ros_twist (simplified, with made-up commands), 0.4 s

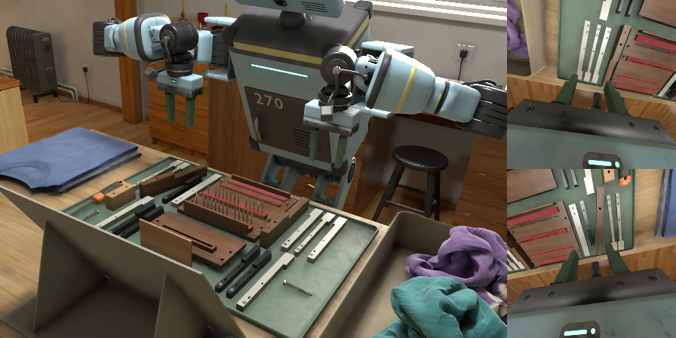R 379 -160 212, 0 0 -100, 0 -100 0, 50. L 362 242 213, 0 -1 -100, 0 -100 1, 50. Base. Camera 1267 585 649, -77 -45 -44, -53 85 5

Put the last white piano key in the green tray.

right_twist: {linear: {x: -0.036, y: -0.054, z: 0.006}, angular: {x: 0.00, y: 0.00, z: 0.00}}
right_gripper: {position: 0.050}
left_twist: {linear: {x: 0.000, y: 0.000, z: 0.000}, angular: {x: 0.00, y: 0.00, z: 0.00}}
left_gripper: {position: 0.050}
cmd_vel: {linear: {x: 0.000, y: 0.000}, angular: {z: 0.000}}
